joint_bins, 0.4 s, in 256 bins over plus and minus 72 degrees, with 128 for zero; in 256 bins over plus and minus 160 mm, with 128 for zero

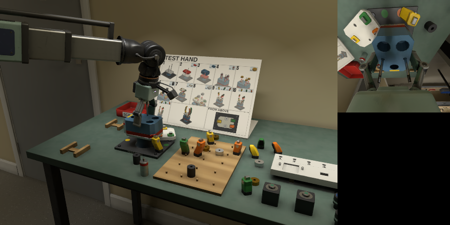R joints 36 80 78 119 8 -87 51, 571 -343 102, 0 18 -98, -100 -3 0, 78. Torso joints 706. Base. Camera -176 -850 456, 82 45 -35, 47 -88 -2

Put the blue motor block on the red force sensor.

128 128 128 128 128 128 128 239 128 128 128 128
